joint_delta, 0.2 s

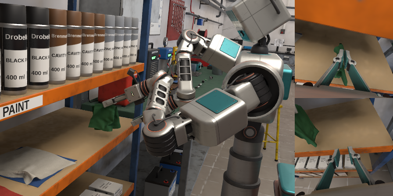R joints 114 -9 -125 114 -162 90 107, 534 66 967, 81 12 -57, 14 -99 0, 27. L joints 57 42 -58 130 52 -109 -80, 625 201 1069, 88 -2 -48, -2 -100 1, 3. Torso joints 307. Camera 71 1442 1424, 28 -93 -23, -95 -31 9

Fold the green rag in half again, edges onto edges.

L504477501494522431544497
